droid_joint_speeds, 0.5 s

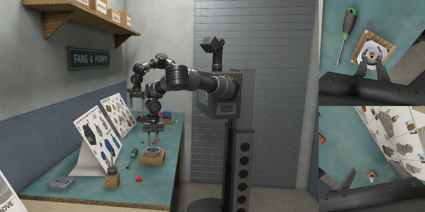R joints 120 37 -126 96 -71 22 91, 550 -337 987, 0 0 -100, 81 -58 0, 98. L joints 107 36 -118 116 -69 5 80, 475 259 895, 0 0 -100, -100 -4 0, 27. Torso joints 698. Base. Camera 573 1539 1344, -10 -98 -19, -99 10 0

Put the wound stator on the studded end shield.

[0.20, 0.37, -0.39, -0.25, -0.02, 0.05, -1.11, 0.08, 0.54, 0.31, -0.09, 0.28, -0.13, 0.37, 0.11, 0.76, -0.002, 0.000, 0.000, 0.000]
